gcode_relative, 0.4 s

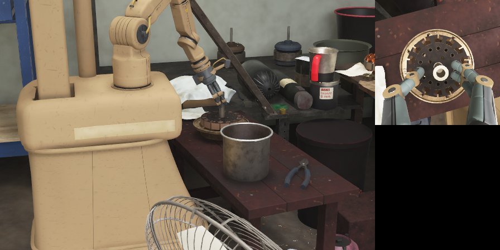R 365 211 540, 44 -7 -90, -6 -100 5, 41, tips 0 -28 123, 10 27 123, -10 28 123. Camera -96 -1667 1132, 17 93 -33, 98 -19 -2

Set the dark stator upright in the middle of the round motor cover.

G91 G1 X-35.9 Y5.0 Z35.1 A1.0 B-7.7 C-3.1 S65.3
M100 (thumb) 0.0 -5.6 0.5
M100 (index) 0.0 5.6 0.0
M100 (middle) 0.0 5.5 0.1
